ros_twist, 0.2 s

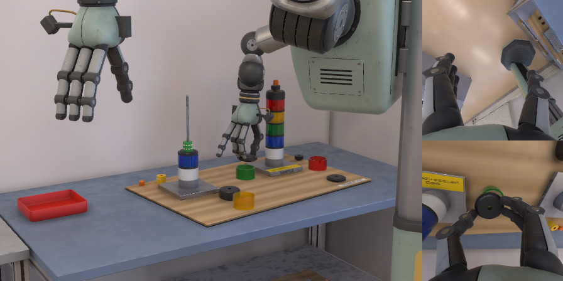R 458 -491 82, 4 11 -99, 35 93 12, 44, tips 0 -38 145, 23 22 147, 0 23 147, -23 84 143. L 338 445 406, 0 0 -100, 0 -100 0, 126, tips 0 76 145, 23 -74 147, 0 -74 147, -23 -74 147. Base. Camera -246 1357 608, 39 -89 -24, -92 -40 0

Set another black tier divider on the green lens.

right_twist: {linear: {x: 0.013, y: 0.025, z: -0.051}, angular: {x: 0.00, y: 0.00, z: 0.00}}
right_gripper: {position: 0.029}
right_thumb: {thumb_x: 0.000, thumb_y: 0.000, thumb_z: 0.000}
right_index: {index_x: 0.000, index_y: 0.000, index_z: 0.000}
right_middle: {middle_x: 0.000, middle_y: 0.000, middle_z: 0.000}
right_ring: {ring_x: 0.000, ring_y: 0.000, ring_z: 0.000}
left_twist: {linear: {x: 0.000, y: 0.000, z: 0.000}, angular: {x: 0.00, y: 0.00, z: 0.00}}
left_gripper: {position: 0.126}
left_thumb: {thumb_x: 0.000, thumb_y: 0.000, thumb_z: 0.000}
left_index: {index_x: 0.000, index_y: 0.000, index_z: 0.000}
left_middle: {middle_x: 0.000, middle_y: 0.000, middle_z: 0.000}
left_ring: {ring_x: 0.000, ring_y: 0.000, ring_z: 0.000}
cmd_vel: {linear: {x: 0.000, y: 0.000}, angular: {z: 0.00}}
